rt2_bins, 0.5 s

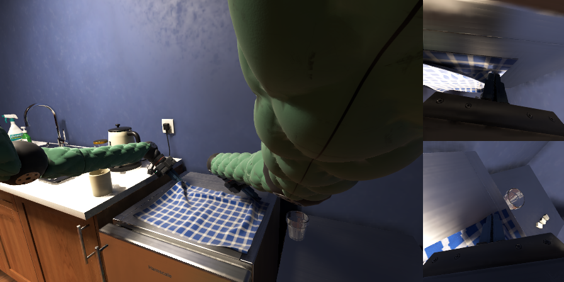R 969 -4 158, 35 -61 -71, -32 -79 52, 2. L 958 359 172, 14 -68 -71, 98 0 19, 2. Camera 187 -204 591, 87 43 -24, 43 -90 -4

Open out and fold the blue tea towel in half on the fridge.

0 128 126 127 150 126 139 254 128 128 128 128 128 128 245
